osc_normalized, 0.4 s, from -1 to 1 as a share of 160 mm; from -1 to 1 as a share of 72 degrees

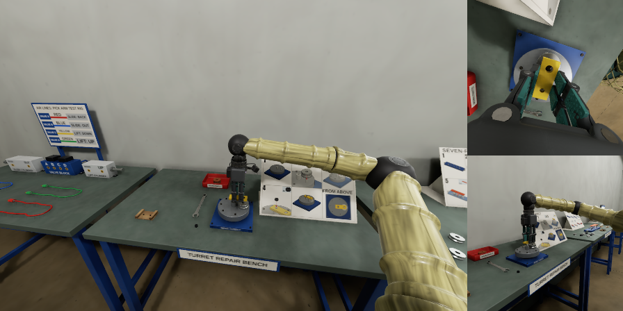R 676 -230 114, 1 0 -100, -90 44 0, 30. Base. Camera 139 -30 533, 88 -29 -37, -32 -95 0

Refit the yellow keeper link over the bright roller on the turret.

[0.000, -0.001, -0.055, 0.000, 0.000, 0.000, 1.00, 0.000, 0.000, 0.000]
